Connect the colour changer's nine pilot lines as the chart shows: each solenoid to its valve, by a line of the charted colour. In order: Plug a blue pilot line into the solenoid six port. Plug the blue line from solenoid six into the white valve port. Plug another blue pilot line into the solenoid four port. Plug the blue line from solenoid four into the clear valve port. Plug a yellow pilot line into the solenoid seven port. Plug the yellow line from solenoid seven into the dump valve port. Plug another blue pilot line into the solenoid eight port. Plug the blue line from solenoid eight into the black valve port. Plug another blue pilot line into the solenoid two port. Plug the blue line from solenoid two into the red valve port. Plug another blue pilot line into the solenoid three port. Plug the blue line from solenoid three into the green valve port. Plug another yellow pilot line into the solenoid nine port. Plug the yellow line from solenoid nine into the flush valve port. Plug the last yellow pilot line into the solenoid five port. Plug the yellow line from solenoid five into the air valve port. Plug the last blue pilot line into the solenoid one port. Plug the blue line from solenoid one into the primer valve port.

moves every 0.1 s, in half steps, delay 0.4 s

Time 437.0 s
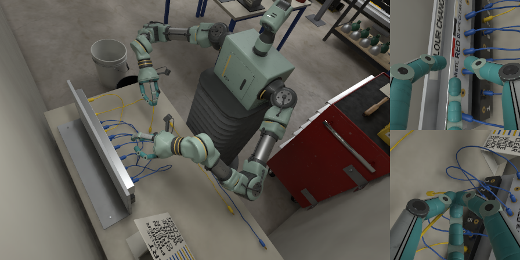C556 R493702411532563429434461436000t500495647i505504648m494505648e482690518 L485681348418550527547532583027t500522646i519490647m482489647e589693320

hold
hold
hold
hold
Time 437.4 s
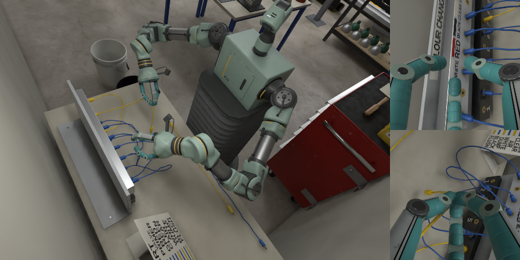C556 R493702411532563429434461436000t500495647i505504648m494505648e482690518 L485681348418550527547532583027t500522646i519490647m482489647e589693320

hold
hold
R513504504
R521514509
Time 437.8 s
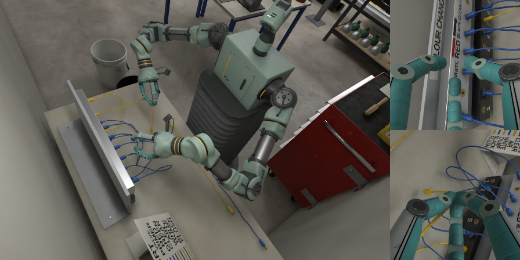C556 R493702411532563429434461436000t500495647i505504648m494505648e482690518 L485681348418550527547532583027t500522646i519490647m482489647e589693320

R532530518500498500500
R535546526500496500500
R529560537500492500500
R518568544500490500500
